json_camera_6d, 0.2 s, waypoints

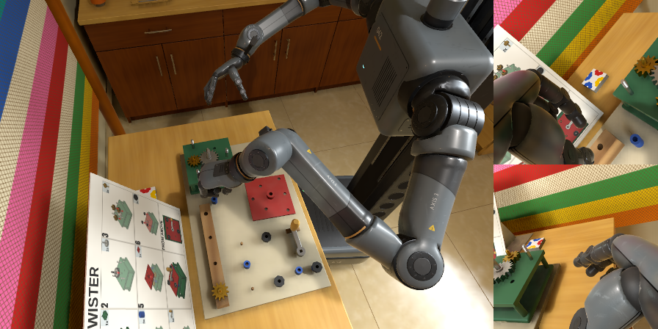R -66 -218 994, 11 99 7, -99 12 -7, 96, tips 17 -13 122, 29 106 123, 6 107 125, -18 107 121. L -74 62 751, -6 56 83, 99 11 0, 12, tips 17 -27 124, 25 -66 125, 6 -44 75, -13 -41 67. Base. Camera 827, 2 -55 -84
{"right": {"position": [-0.066, -0.218, 0.994], "rotation": [0.075, 0.059, -0.995, -0.991, 0.117, -0.068], "gripper": 0.096, "thumb": [0.017, -0.013, 0.122], "index": [0.029, 0.106, 0.123], "middle": [0.006, 0.107, 0.125], "ring": [-0.018, 0.107, 0.121]}, "left": {"position": [-0.074, 0.062, 0.751], "rotation": [0.090, -0.824, 0.560, 0.994, 0.109, 0.000], "gripper": 0.012, "thumb": [0.017, -0.027, 0.124], "index": [0.025, -0.066, 0.125], "middle": [0.006, -0.044, 0.075], "ring": [-0.013, -0.041, 0.067]}, "base": [0.000, 0.000, 0.000]}

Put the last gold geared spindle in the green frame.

{"right": {"position": [-0.066, -0.218, 0.994], "rotation": [0.075, 0.060, -0.995, -0.991, 0.117, -0.068], "gripper": 0.096, "thumb": [0.017, -0.013, 0.122], "index": [0.029, 0.106, 0.124], "middle": [0.006, 0.107, 0.125], "ring": [-0.018, 0.107, 0.121]}, "left": {"position": [-0.071, 0.094, 0.733], "rotation": [0.056, -0.824, 0.563, 0.997, 0.076, 0.011], "gripper": 0.012, "thumb": [0.017, -0.027, 0.124], "index": [0.025, -0.066, 0.125], "middle": [0.006, -0.044, 0.074], "ring": [-0.013, -0.040, 0.066]}, "base": [0.000, 0.000, -0.001]}
